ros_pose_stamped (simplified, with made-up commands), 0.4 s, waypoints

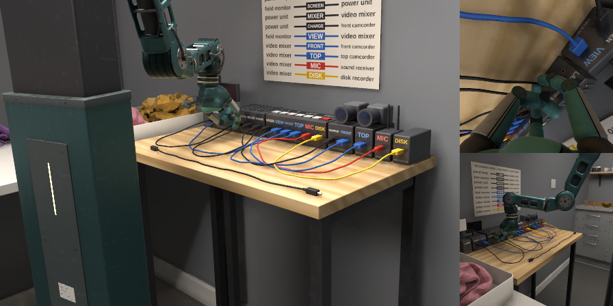R 524 78 34, 55 -13 -82, 80 -19 57, 16, tips 0 29 104, 9 5 151, -8 5 152. Base. Camera -725 -786 355, 79 55 -26, 56 -83 -5
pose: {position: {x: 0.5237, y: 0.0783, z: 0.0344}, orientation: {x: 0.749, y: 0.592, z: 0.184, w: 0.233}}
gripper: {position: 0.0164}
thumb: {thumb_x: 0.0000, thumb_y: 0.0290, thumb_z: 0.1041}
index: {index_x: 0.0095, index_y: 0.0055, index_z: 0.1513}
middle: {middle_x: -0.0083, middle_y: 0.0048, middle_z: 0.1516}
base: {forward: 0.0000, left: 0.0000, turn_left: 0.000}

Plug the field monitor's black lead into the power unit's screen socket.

pose: {position: {x: 0.5386, y: 0.0751, z: 0.0381}, orientation: {x: 0.749, y: 0.591, z: 0.186, w: 0.235}}
gripper: {position: 0.0144}
thumb: {thumb_x: 0.0000, thumb_y: 0.0290, thumb_z: 0.1036}
index: {index_x: 0.0056, index_y: 0.0032, index_z: 0.1529}
middle: {middle_x: -0.0087, middle_y: 0.0050, middle_z: 0.1537}
